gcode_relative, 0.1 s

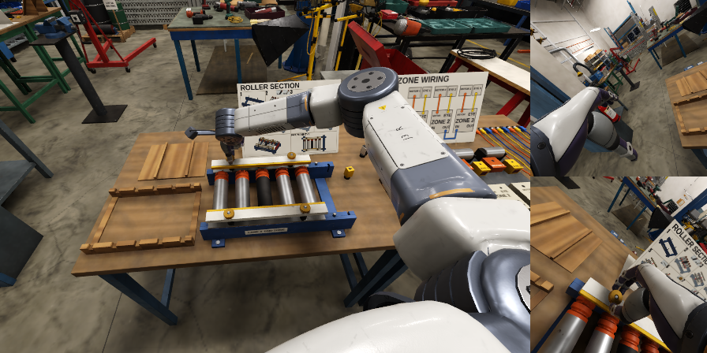R 701 -197 138, 0 1 -100, 94 -33 0, 23, tips 15 28 124, 24 66 125, 6 65 125, -10 43 56, -22 42 51. L 441 395 485, 42 0 -91, -91 0 -42, 96, tips 15 12 123, 21 -106 124, 4 -106 125, -13 -107 122, -28 -104 102. Base. Camera 121 -37 659, 61 -31 -72, -45 -89 0

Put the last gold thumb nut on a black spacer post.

T1 G91 G1 X0.5 Y-0.1 Z0.5 A0.0 B-0.1 C-10.9 S7.9
T1 M100 (index) 0.1 -1.4 -0.6
